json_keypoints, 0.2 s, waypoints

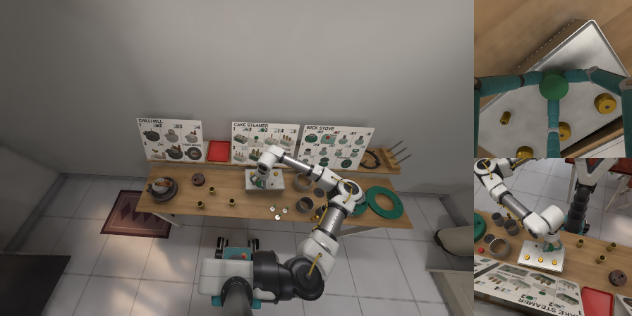R 489 -119 122, 4 1 -100, 91 41 4, 29, tips 0 -20 198, 18 11 199, -18 11 199. Base. Camera 73 -3 1078, 54 3 -84, 5 -100 0
{"arm": {"points": [484.2, -120.7, 241.6, 467.2, -129.4, 120.6, 511.7, -109.5, 122.8], "thumb": [0.0, -19.5, 197.9], "index": [18.1, 10.8, 198.7], "middle": [-18.5, 11.5, 198.6]}, "base": [0.0, 0.0, 0.000]}

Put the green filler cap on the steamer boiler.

{"arm": {"points": [484.2, -119.8, 239.4, 473.4, -125.5, 118.9, 505.4, -114.1, 120.3], "thumb": [-1.0, 3.3, 190.5], "index": [-16.8, -7.4, 182.6], "middle": [18.7, -9.9, 179.8]}, "base": [0.0, 0.2, 0.000]}
